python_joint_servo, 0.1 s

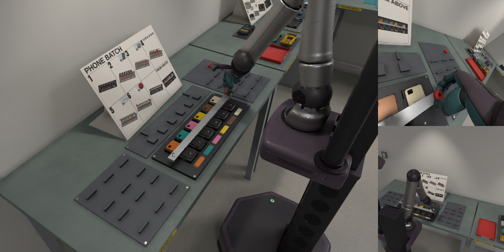R joints 29 16 22 139 85 -31 -49, 384 -120 48, 0 -1 -100, 60 -80 1, 18, tips 16 30 124, 24 63 125, 6 62 125, -10 43 56, -22 42 51. Torso joints 680. Camera 5 819 737, 39 -64 -67, -85 -52 0
arm.servo_j([0.515, 0.280, 0.388, 2.418, 1.482, -0.543, -0.847])
arm.gripper.move(0.018)
arm.move_thumb(0.016, 0.030, 0.124)
arm.move_index(0.024, 0.063, 0.125)
arm.move_middle(0.006, 0.062, 0.125)
arm.move_ring(-0.010, 0.043, 0.056)
arm.move_little(-0.022, 0.042, 0.051)
torso.move(0.680)

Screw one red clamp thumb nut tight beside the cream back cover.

arm.servo_j([0.441, 0.334, 0.413, 2.342, 1.763, -0.735, -0.805])
arm.gripper.move(0.004)
arm.move_thumb(0.019, 0.061, 0.112)
arm.move_index(0.021, 0.046, 0.119)
arm.move_middle(0.005, 0.048, 0.118)
arm.move_ring(-0.011, 0.043, 0.056)
arm.move_little(-0.022, 0.042, 0.050)
